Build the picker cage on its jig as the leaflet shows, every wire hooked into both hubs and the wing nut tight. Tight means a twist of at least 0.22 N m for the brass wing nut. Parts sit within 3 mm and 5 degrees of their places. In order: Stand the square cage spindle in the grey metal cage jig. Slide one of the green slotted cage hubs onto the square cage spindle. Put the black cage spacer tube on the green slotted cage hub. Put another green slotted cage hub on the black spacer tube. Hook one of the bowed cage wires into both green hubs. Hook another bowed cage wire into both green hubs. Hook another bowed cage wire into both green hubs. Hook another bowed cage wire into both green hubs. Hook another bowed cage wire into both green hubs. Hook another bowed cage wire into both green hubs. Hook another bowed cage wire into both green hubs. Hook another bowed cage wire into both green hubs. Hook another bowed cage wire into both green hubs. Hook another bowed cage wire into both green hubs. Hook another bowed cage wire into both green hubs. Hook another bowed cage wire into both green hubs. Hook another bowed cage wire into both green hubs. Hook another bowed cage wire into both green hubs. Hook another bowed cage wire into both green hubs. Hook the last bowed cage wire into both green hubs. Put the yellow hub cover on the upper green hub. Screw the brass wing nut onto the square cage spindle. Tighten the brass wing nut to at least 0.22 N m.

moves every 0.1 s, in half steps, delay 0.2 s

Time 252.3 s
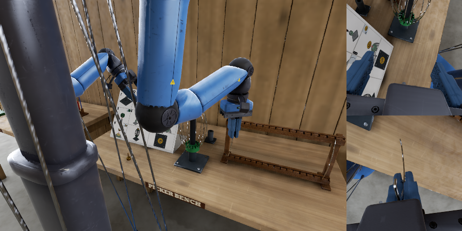C523 R549584399501600500599499515006e489538347 L464563451564574479469500405094e400539391

R430494535501486503500
R448496539499490502500
R468498541500494500500
R481500542
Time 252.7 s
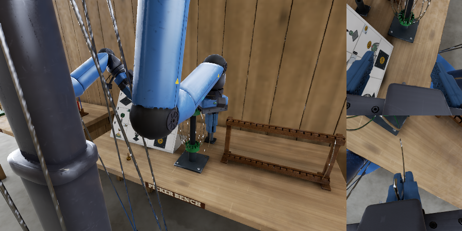C523 R531582405500600500596500529006e490537337 L464563451564574479469500405094e400539391

R486502542
R488502534
R491500527
R494502515
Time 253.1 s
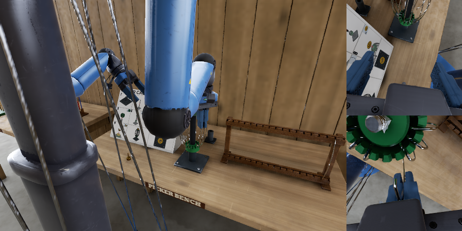C523 R525582414500600500595500532006e496538341 L464563451564574479469500405094e400539391

R497500507
hold
hold
hold
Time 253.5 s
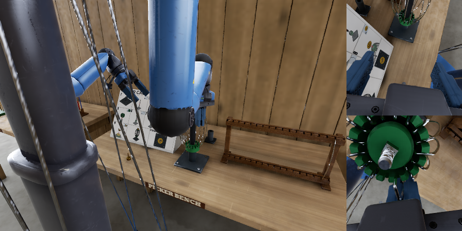C523 R524582418500600500595500532006e498539344 L464563451564574479469500405094e400539391

R501504498
R499508497
R499508497
R498508499
R500510500
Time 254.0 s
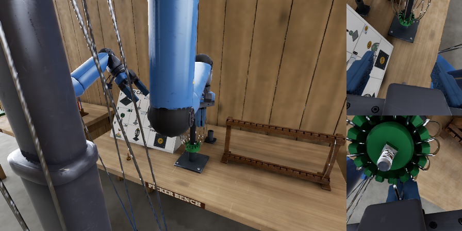C523 R524583418500600500595500532006e498539343 L464563451564574479469500405094e400539391

R500510500
R500510500
R500510500
R500508500
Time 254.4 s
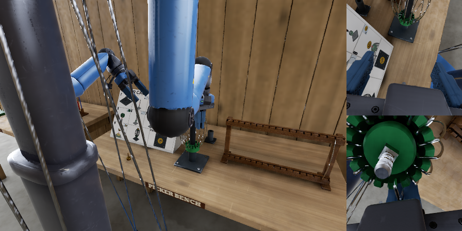C523 R524585418500600500595500532006e498539343 L464563451564574479469500405094e400539391

R500506500
R500506500
R500506500
R500506500
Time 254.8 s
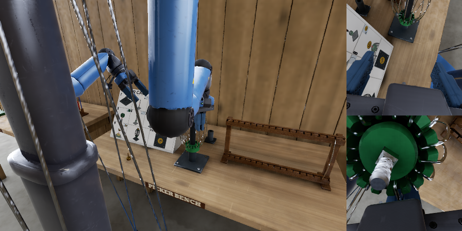C523 R524587418500600500595500532006e498538343 L464563451564574479469500405094e400539391

R500506500
hold
hold
hold
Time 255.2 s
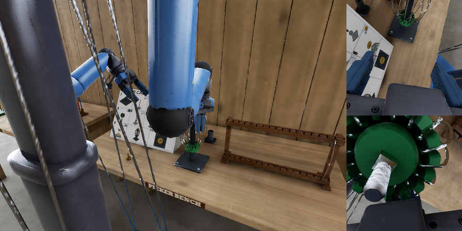C523 R524589418500600500595500532006e498538343 L464563451564574479469500405094e400539391

R500502500500500500515
R500502500500500500504
hold
hold
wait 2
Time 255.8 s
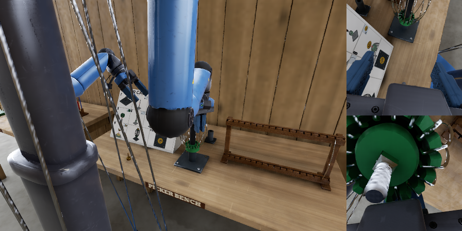C523 R524589418500600500595500532016e498538342 L464563451564574479469500405094e400539391

R500496494
R503492486
R506490479
R508488475
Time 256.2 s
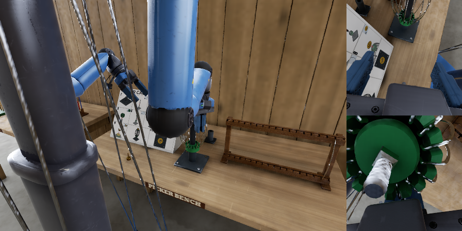C523 R524588417500600500595500532009e497538342 L464563451564574479469500405094e400539391

R509488473
R510488474
R519490473500502500500
R536494474500506500500
